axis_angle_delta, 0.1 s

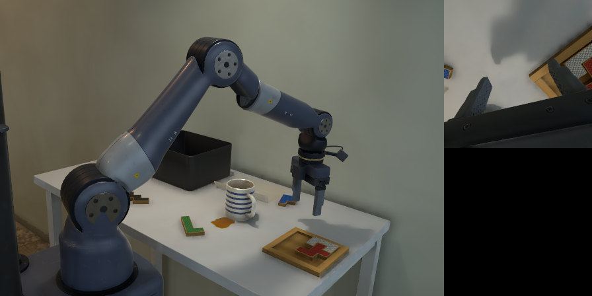R 588 -183 69, 0 -1 -100, -43 -90 1, 86. Base. Camera -377 -680 534, 74 61 -29, 65 -76 5

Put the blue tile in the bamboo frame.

position: 2.3 2.7 -0.2; rotation: 0.05 0.02 -1.00 8.5
base: 0.0 0.0 0.0
